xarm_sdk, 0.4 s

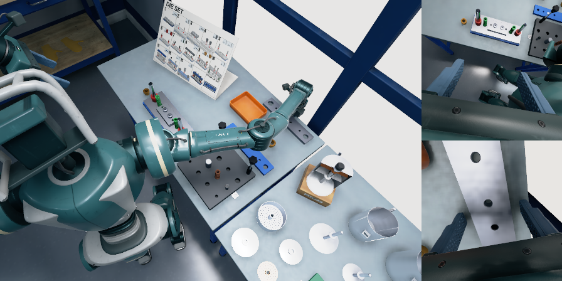R 124 -799 865, 1 -1 -100, 25 -97 1, 82. L 285 -28 1296, 15 -50 -85, -96 -28 0, 82. Base. Camera -321 -237 1808, 44 -18 -88, -37 -93 1
right.set_servo_cartesian([123.8, -798.7, 865.3, 179.4, -0.4, 14.6])
right.set_gripper_position(630)
left.set_servo_cartesian([285.2, -27.9, 1296.4, 179.8, -31.5, -73.5])
left.set_gripper_position(633)
base.move(0.0, 0.0, 0.0)

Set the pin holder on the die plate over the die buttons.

right.set_servo_cartesian([123.1, -798.5, 865.5, 179.4, -0.4, 14.6])
right.set_gripper_position(280)
left.set_servo_cartesian([285.1, -27.9, 1296.4, 179.8, -31.5, -73.5])
base.move(-0.1, 0.0, 0.0)
